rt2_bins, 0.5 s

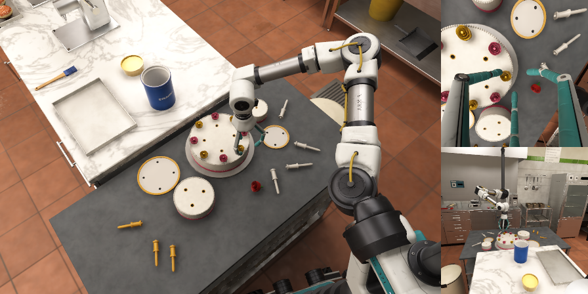R 149 -610 136, -7 2 -100, -21 98 3, 65, tips 0 -38 200, 34 19 199, -33 20 200. Base. Camera 398 22 1258, -12 -50 -86, -96 28 -3

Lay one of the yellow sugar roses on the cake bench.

0 136 123 121 127 122 128 161 128 128 128 128 128 128 128 128 128 128 128 128
